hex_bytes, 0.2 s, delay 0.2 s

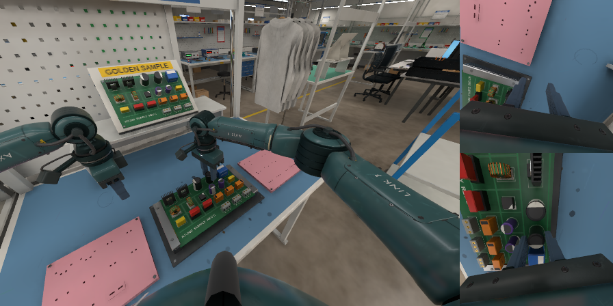R -76 418 393, 0 100 -2, -76 1 65, 33. L -311 357 276, 0 100 0, -70 0 71, 40. Base. Camera 480, 0 63 78, 100 0 0

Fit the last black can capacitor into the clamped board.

7F87F47A78008008009B9800800800800800800A29800800800
